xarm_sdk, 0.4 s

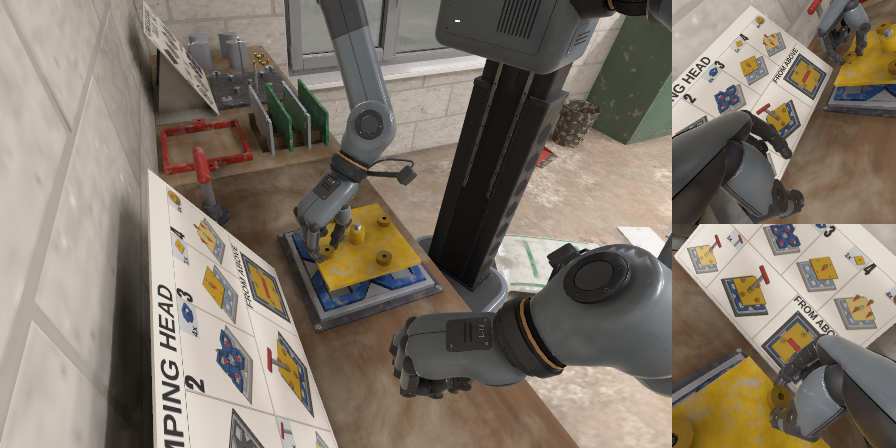R 611 56 863, 0 1 -100, 100 -8 0, 9, tips 14 28 123, 25 63 124, 6 44 67, -13 40 59. L 687 327 914, 0 0 -100, -57 82 0, 24, tips 17 -19 124, 26 -74 125, 6 -44 75, -13 -41 66. Camera 907 402 1324, -51 -55 -66, -75 66 2
right.set_servo_cartesian([611.3, 56.0, 863.0, -179.7, -0.7, 85.5])
right.set_gripper_position(82)
right.move_thumb(14.4, 27.6, 122.9)
right.move_index(24.9, 62.6, 124.4)
right.move_middle(5.6, 44.1, 66.9)
right.move_ring(-13.3, 40.5, 58.8)
left.set_servo_cartesian([686.5, 327.3, 914.5, 179.9, -0.1, -145.2])
left.set_gripper_position(210)
left.move_thumb(16.7, -18.6, 123.6)
left.move_index(26.0, -73.7, 124.6)
left.move_middle(5.6, -43.7, 74.7)
left.move_ring(-13.1, -40.5, 66.3)

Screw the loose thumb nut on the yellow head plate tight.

right.set_servo_cartesian([608.8, 57.5, 864.8, -180.0, -0.2, 37.3])
right.set_gripper_position(0)
right.move_thumb(20.2, 45.4, 117.9)
right.move_index(24.1, 46.1, 118.0)
right.move_middle(5.6, 45.1, 63.2)
right.move_ring(-13.3, 41.5, 57.6)
left.set_servo_cartesian([685.9, 327.5, 914.8, 179.9, 0.0, -145.2])
left.set_gripper_position(213)
left.move_thumb(16.6, -18.8, 123.6)
left.move_index(25.7, -73.6, 124.6)
left.move_middle(5.6, -43.7, 74.8)
left.move_ring(-13.3, -40.5, 66.4)
